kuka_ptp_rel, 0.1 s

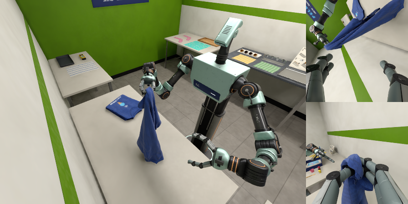R joints 38 7 121 57 -82 76, 582 -78 1418, 62 77 -14, 78 -62 0, 0, tips 0 -4 146, 12 7 148, -12 6 147. L joints 27 48 93 115 -78 -91, 562 273 1299, 33 -91 -25, 48 39 -79, 114, tips 0 65 147, 12 -66 148, -12 -65 147. Torso joints 849. Base. Camera 912 438 1895, -44 -61 -67, -81 59 0

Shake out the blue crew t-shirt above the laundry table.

R: PTP_REL {A1 1.07, A2 -0.17, A3 -0.37, A4 0.17, A5 0.25, A6 0.34}
L: PTP_REL {A1 -1.22, A2 0.61, A3 1.20, A4 0.27, A5 1.68, A6 3.48}
L: GRIP(115.9)
L: SET_middle({middle_x 0.0, middle_y 0.3, middle_z -0.9})
